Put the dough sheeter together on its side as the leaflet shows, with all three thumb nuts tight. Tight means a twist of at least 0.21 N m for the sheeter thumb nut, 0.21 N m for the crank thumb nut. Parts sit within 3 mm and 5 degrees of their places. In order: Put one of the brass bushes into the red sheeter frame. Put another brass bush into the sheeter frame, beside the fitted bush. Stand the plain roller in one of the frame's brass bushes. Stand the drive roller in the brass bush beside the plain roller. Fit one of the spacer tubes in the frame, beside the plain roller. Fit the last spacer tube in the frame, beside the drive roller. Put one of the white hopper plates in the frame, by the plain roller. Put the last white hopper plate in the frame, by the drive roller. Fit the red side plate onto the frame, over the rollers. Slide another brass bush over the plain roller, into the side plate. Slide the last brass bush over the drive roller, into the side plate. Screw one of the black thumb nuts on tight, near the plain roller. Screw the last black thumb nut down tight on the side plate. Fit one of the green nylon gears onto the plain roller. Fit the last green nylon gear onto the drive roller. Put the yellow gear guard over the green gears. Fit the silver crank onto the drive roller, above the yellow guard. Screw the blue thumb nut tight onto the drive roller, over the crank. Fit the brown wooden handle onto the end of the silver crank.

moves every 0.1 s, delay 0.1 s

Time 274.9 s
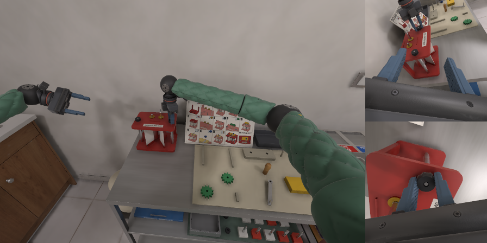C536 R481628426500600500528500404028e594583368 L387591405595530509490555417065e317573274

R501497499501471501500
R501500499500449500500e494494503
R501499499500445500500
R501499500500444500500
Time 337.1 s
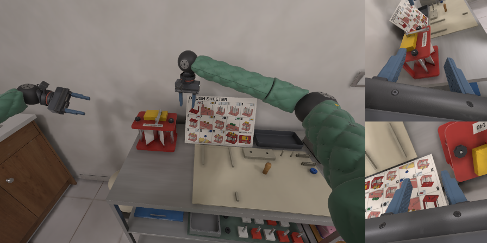C536 R506600421500600501403500523050e613568364 L387590405595530509490555417065e316573274

R562514483499506500500e546505472
R566515483499506500500
R564516482500506500500
R565518482500507500500
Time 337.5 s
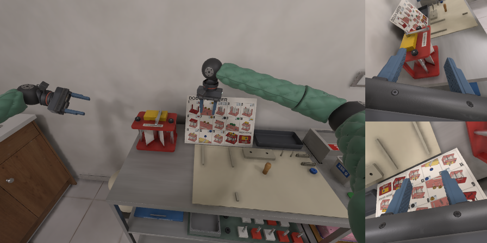C536 R531607415500600501405500531050e635570351 L386591405595530509490555417065e316573274

R563517482499506500500
R564516481499506500500
R562516481500506500500e538495459
R562515481500506500500
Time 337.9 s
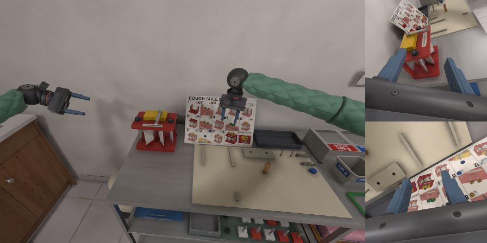C536 R557614408500600500408500540050e655571332 L386590406595531509490555417065e316573275

R562516481500506500500
R561517481500506500500
R562517483500506500500
R563517484499507500500
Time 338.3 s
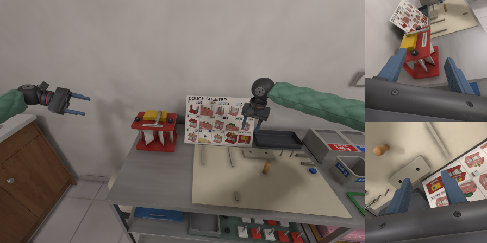C536 R582622401500600501412499548050e671567312 L386591406595531509490555417065e316574275

R565518482499507500500
R562518481500506500500
R562517480500506499500
R562517480500506499500
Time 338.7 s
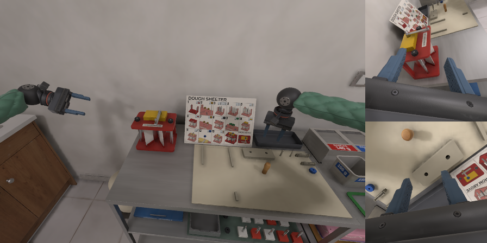C536 R609630394499600500417500556050e681562292 L386591406595531509490555417065e316574276

R562517481500506500500
R562517482500506500500
R560518482500506500500
R559521482500506499500
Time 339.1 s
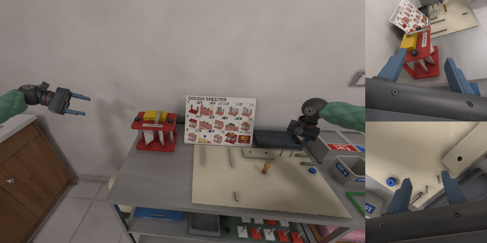C536 R635638387500600500422500563050e686555276 L386591406595531509490555417065e315574276

R557527483501506499500
R553534484500505500500e503499490
R545537487500504500500
R534537490500503500500
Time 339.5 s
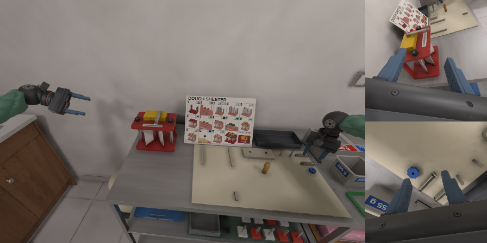C536 R658651381499600500427500569050e688550266 L386591407595531509490555417065e316574277

R520530493501502499500
R510521496501502499500
R502511497
R500506497
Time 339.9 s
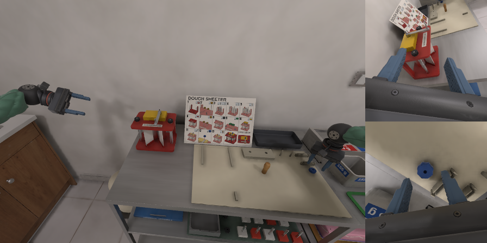C536 R666663378500600500430500571050e688551266 L386591407595531509490555417065e315574276

R499502498
R499500499
hold
hold
hold
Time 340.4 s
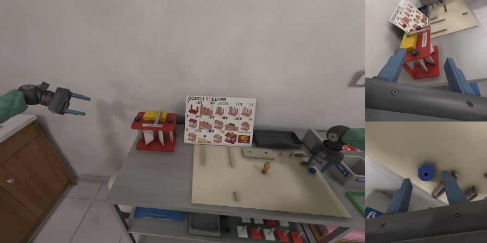C536 R666665378500600500430500571050e688551267 L386591407595531509490555417065e315574276

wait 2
R497498499
hold
R498498499
hold
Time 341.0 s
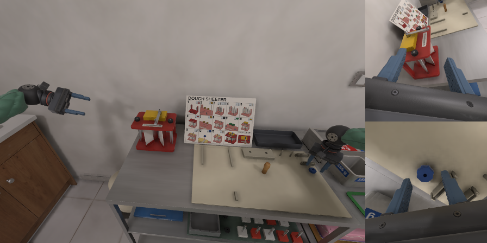C536 R665664378500600500430500571050e688551267 L386591407595531509490555417065e315574276

hold
R499499498
R499505498
R499512498
R499515498
R499512498
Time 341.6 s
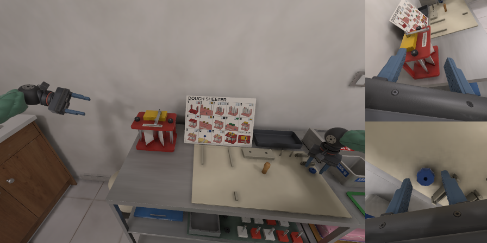C536 R665668378500600500430500571050e688552268 L386590407595531509490555417065e315574276

R499506498
R499500498500500500460
R499498498500500500460
R499498499500500500460
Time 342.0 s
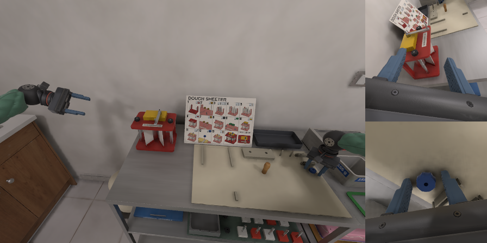C536 R665671377500600500430500571049e688553269 L386590407595531509490555417065e315574276

R500498499500500500462
hold
hold
R499498499
hold
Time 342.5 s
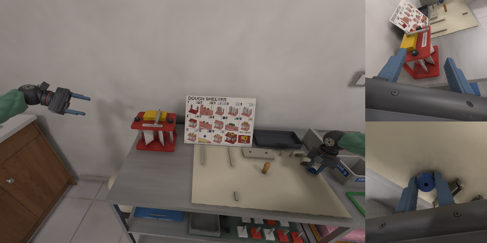C536 R665671378500600500430500571029e688553269 L386591407595531509490555417065e315574276

hold
R499486499 L511503500500500500460e507513509
R497473500 L525507501500500500460e512527514
R489459502500498500500 L542513503500500500460e516532518
R478451506500496500500 L553516504500500500460e517526520
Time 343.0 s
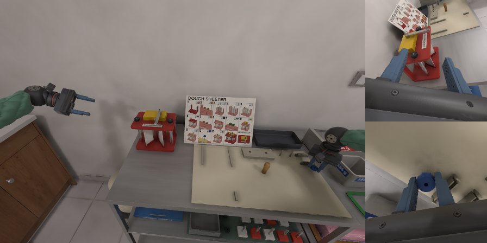C536 R664665378500600500430500571029e688552267 L392593407595531509490555417049e317578278

R466450509500495500500 L562519504500500500462e518519524
R457455511500494500500 L563519504e519516525
R448461513500492500500 L565521504e521515527
R444468515500492500500 L561520505e522514528
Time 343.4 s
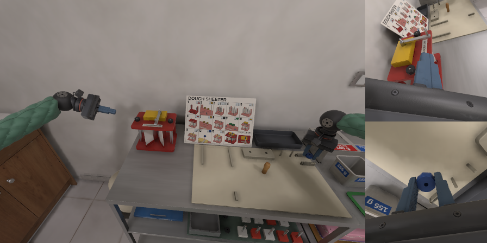C536 R649645382500600500424500565029e688551267 L418601410595531508489555417000e323587285

R440472516500491500500 L556517505e523515527
R438475516500491500500 L549515503e522513525
R438478517500491500500 L535510501e517509519
R436480518500491500500 L527507499e514506516
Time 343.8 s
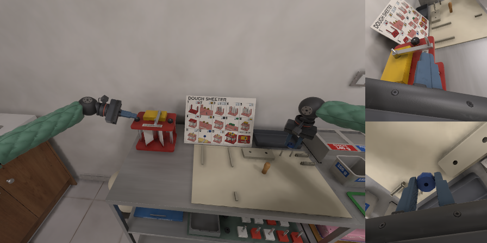C536 R625635389500600500416500555029e686556277 L441609412595531508489555417000e330592294

R438481517500491500500 L521505500
R436481517500490500500 L522505500
R438483518500490500500 L521506501
R438482519500491500500 L522505501
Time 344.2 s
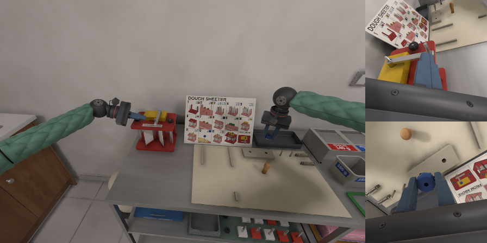C536 R599628397500600500410500543029e679564295 L450612413595531509489555417000e334594298

R439480519500491500500e468516555 L520504500
R438478519500491500500e464513556 L516503499
R439477519500491500500e461512555 L508501499
R438479518501491500500e458511554 L502500498
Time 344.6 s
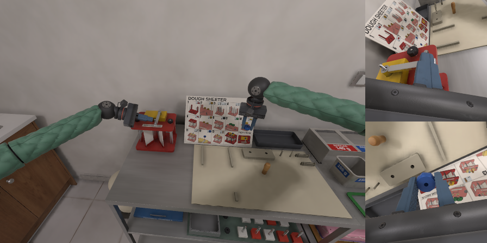C536 R573621405500600500405501531029e667570315 L459615413595531508489555417000e338596301

R437480518501491500500e456509552
R435481518501491501500e450508553
R437482517500491500500e450506549
R439482516500491500500e447503547
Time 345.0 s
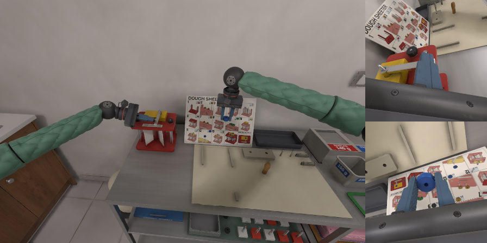C536 R548613413500600500402500518029e651573336 L459614413595531509490555417000e339596301

R439481515500491500500e446501544
R439481515501491500500e444500541
R437480515501490500500e440498540
R437481515501490500500e440497536
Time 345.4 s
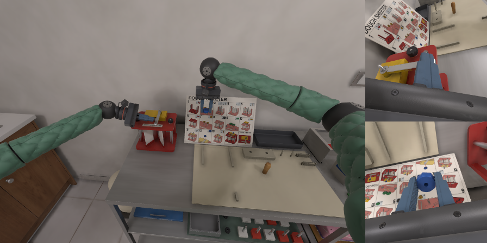C536 R522605420500600500400500505029e631572352 L459614412595531509489555417000e339595301

R438482517500491500500e438496533
R435483519500491501500e433494532
R435488519501491501500e433493528
R435492518501491500500
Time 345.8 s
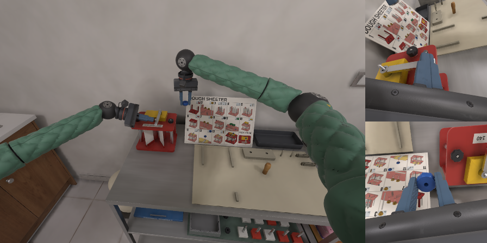C536 R497599428500600499400500491029e608569365 L459614412595531509490555417000e339595301

R438502518501491500500
R444510517501491501500
R458518513501493501500
R471521509501495500500
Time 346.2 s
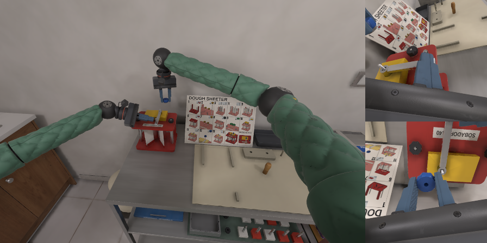C536 R472601435500600500402500478029e583567373 L460614412595531509490555417000e340595300

R483522505501497500500
R491519503
R496514501500499501500
R499508500
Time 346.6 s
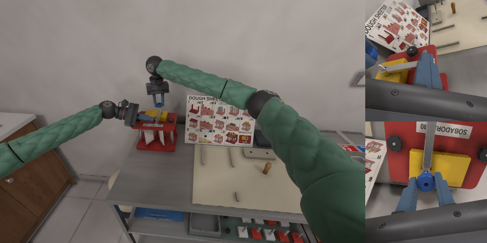C536 R464610437501600500403501475029e574571374 L460614412595531509490555417000e339595300

R501504499
R501502499
hold
hold
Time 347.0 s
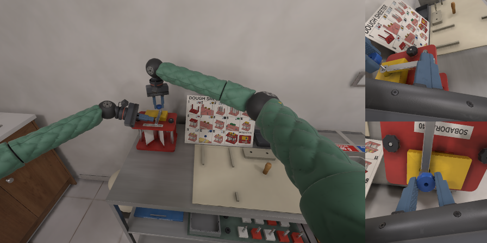C536 R464612438500600500403500474029e573573374 L460614412595531509490555417000e339595300

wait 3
R502498499 L502498499
R504498499 L503498500
hold
L503499499
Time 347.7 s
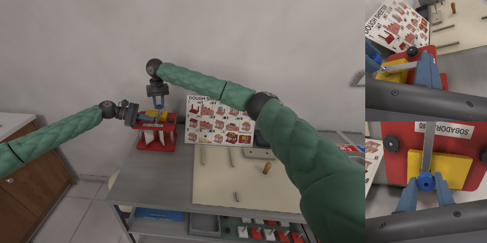C536 R464612438500600500403500474029e574573374 L460614412595531509490555417000e340595301

hold
hold
R501499499 L501498499
R501500500
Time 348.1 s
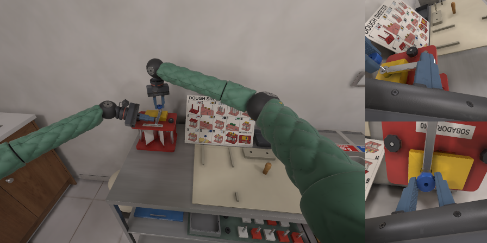C536 R465612438500600500403500474029e574573374 L460614412595531509490555417000e340595301

R501501501
R502502500
R502503499
R502504499
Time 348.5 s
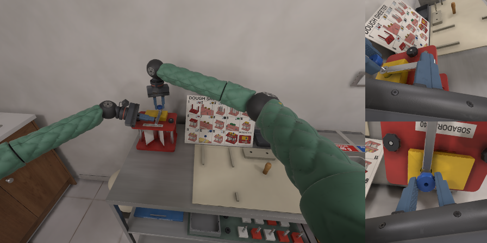C536 R465613438500600500403500474029e574573374 L460614412595531509490555417000e340595301

R502498498
hold
hold
hold
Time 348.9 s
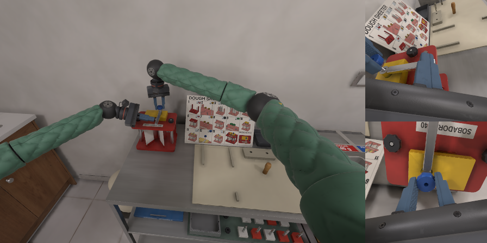C536 R465613438500600500403500474029e574573374 L460614412595531509490555417000e340595301

R501498499
hold
R501496499
R501495499
hold
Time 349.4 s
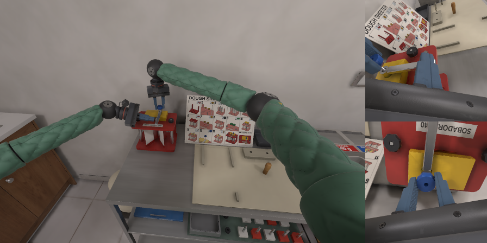C536 R465613438500600500403500474029e574573374 L460614412595531509490555417000e340595301

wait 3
R501498500
R501499500
R501502499
R501504499
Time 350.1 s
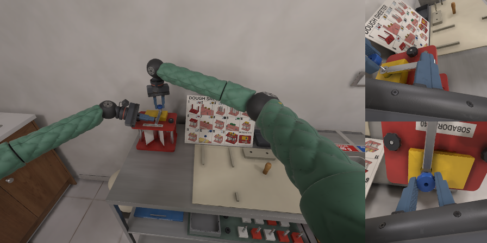C536 R465613438500600500403500474029e573573374 L460614412595531509490555417000e340595301

R502505499
R502504499
R502504499
R501504499
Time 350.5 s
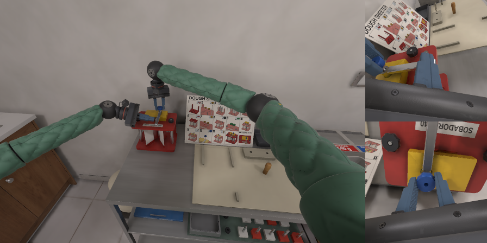C536 R465615438500600500403500474029e574574374 L460614412595531509490555417000e340595301

R501504498
R501503498
hold
R501502499
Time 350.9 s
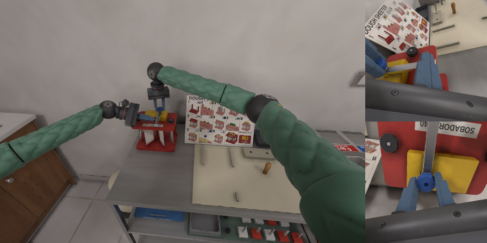C536 R465617438500600500403500474028e574575374 L460614412595531509490555417000e340595301

hold
R502499499
hold
hold
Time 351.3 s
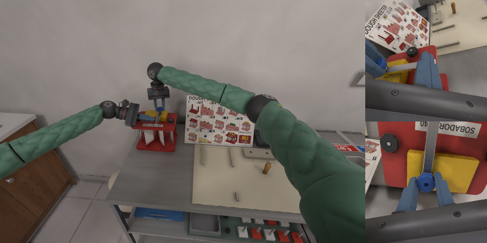C536 R465617439500600500403500474028e573575374 L460614412595531509490555417000e340595301

hold
hold
R501500499500508500500
R501500499500518500500
R501500499500534500500
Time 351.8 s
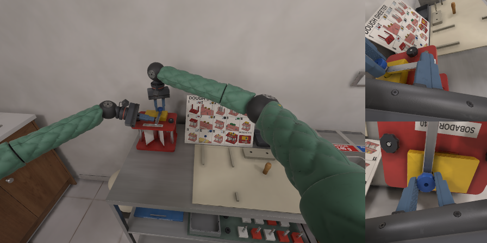C536 R465617439500600500403500478028e574575374 L460614412595531509490555417000e340595301

R501500498500549500500
R501500498500556500500e488510500
R501501499500558500500
R501501499500558500500
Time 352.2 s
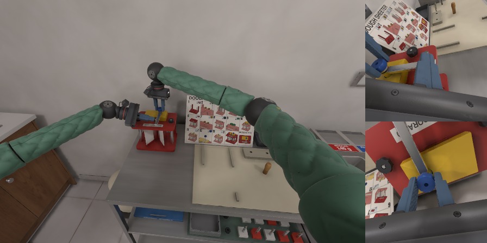C536 R465617438500600500407500538028e573578373 L460614412595531509490555417000e340595301

R502501499500558500500
R502501499500557500500e489511499
R502500499500558500500
R501500499500558499500
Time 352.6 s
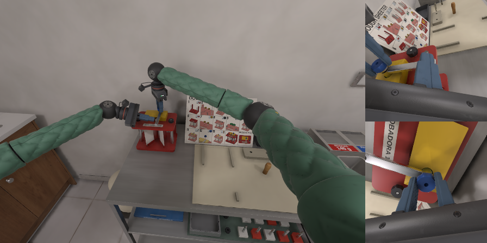C536 R465617439499600500464499593028e572583373 L460614412595531509490555417000e340595301

R501500499500557499500e486510499
R501500498500558499500
R502501499500559500500
R502500499500558500500
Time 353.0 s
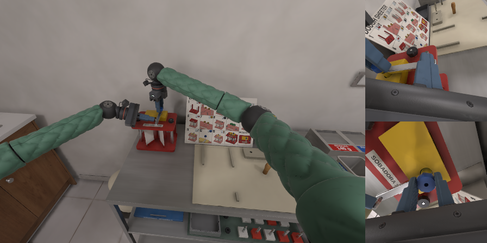C536 R465617439500600501544499590028e570587372 L460614412595531509490555417000e340595301

R502500499499558500500e486512498
R501500498500557500500
R501500498500557500500
R501501498499557500500
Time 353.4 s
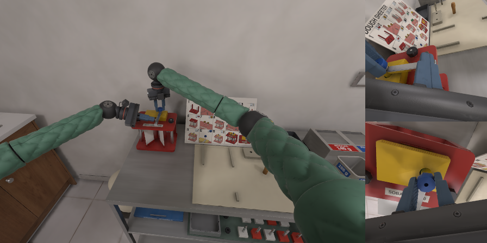C536 R465617439500600501596500528028e568592371 L460614412595531509490555417000e340595301

R501501498499558500500e483514497
R501501498499558500500
R502501499499557500500
R501500498499557500500
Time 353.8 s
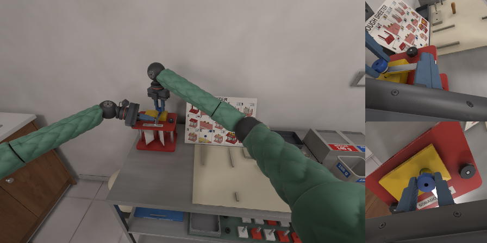C536 R465617439500600501586501449028e565598369 L460614412595531509490555417000e340595301

R501500498499558500500e481514495
R501500498500557500500
R501500498499551500514e484509497
R500500498500512500513e503481508
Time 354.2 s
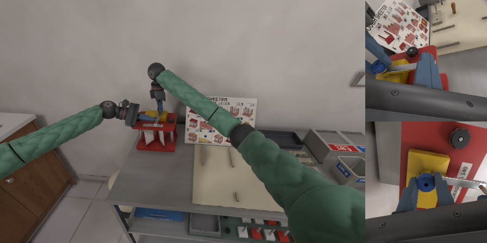C536 R465617439500600501521501402028e560606366 L460614412595531509490555417000e340595301

R500500498500472500500e522449518
R503497500500450500500e524440518
R503497500499445500500e511456512
R502497499499445500500
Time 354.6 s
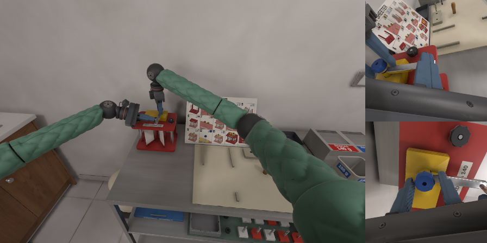C536 R465618438501600501539501408041e569591371 L460614412595531509490555417000e340595301

R501497499499445500500
R501498499499444500500
R501498499500444500500e497490502
R501498499500445501500
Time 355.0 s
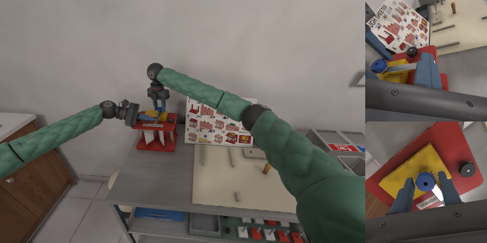C536 R464617439501600500593499463041e571584372 L460614412595531509490555417000e340595301

R502498499500445500500
R501498499500444500500e494492502
R501498499500445500500
R502498499500445500500
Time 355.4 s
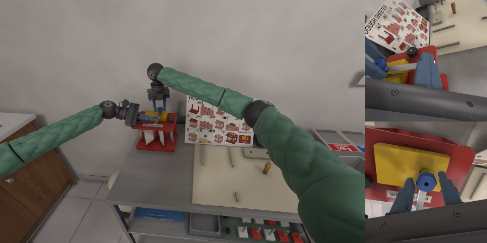C536 R464617438500600501591499541041e572580373 L460614412595531509490555417000e340595301

R502499498499445500500e493494502
R501498499500445500500
R501498499500444500500
R501499498500444500500e493493502
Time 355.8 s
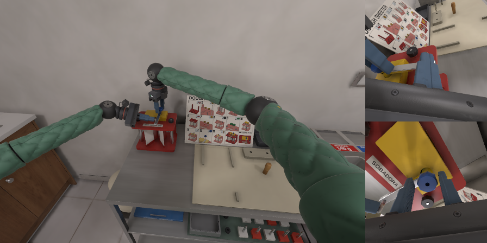C536 R465617438500600500536500593041e574576374 L460614412595531509490555417000e340595301

R501499499500445500500
R501498499500445500500
R501498499500445500500
R501498499500446500500e491495502
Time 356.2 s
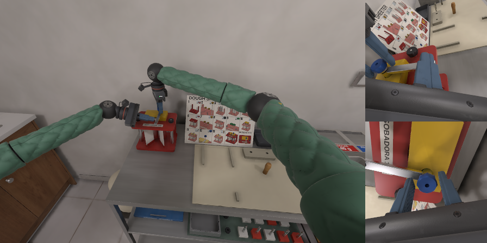C536 R465617438500600500458500591041e574573374 L460614412595531509490555417000e340595301

R502498499500444500500
R502498499500445500500
R501498499500445500500e492497501
R501498499500444500500
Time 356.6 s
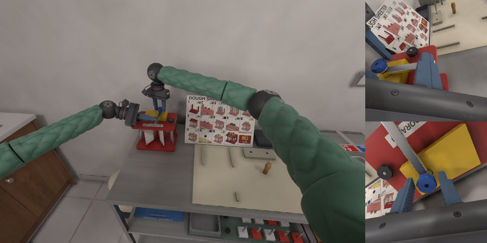C536 R465617438500600500406500535041e575571374 L460614412595531509490555417000e340595301

R501498499500446500500
R501499499500445500500e492498501
R501498499500449500500
R502498499500467500500
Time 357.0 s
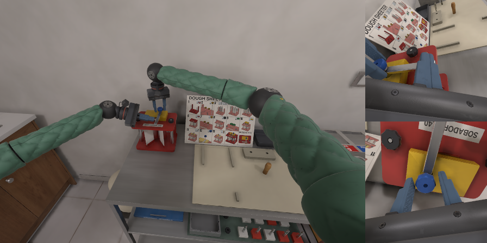C536 R465617439500600500410501457041e575568375 L460614412595531509490555417000e340595301

hold
hold
R501498499500500501475
hold
